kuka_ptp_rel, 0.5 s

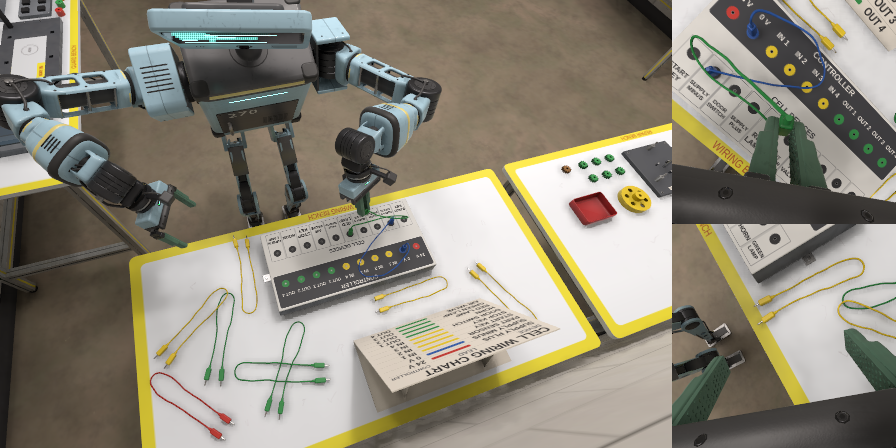R joints -10 117 43 114 126 -59 -37, 473 -271 214, 15 45 -88, 95 -31 0, 110. L joints 128 36 -83 99 -100 99 -87, 571 188 227, 31 12 -94, 51 -86 6, 12. Torso joints 380. Base. Camera 988 -89 1056, -42 20 -88, 32 95 7

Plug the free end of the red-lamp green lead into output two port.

R: PTP_REL {A1 0.14, A2 0.00, A3 0.05, A4 -0.08, A5 0.10, A6 -0.14, A7 -0.03}
L: PTP_REL {A1 -2.53, A2 -3.11, A3 -2.36, A4 2.41, A5 -9.56, A6 -10.04, A7 -10.44}
L: GRIP(0.0)
SET_torso({t1 -1.0})
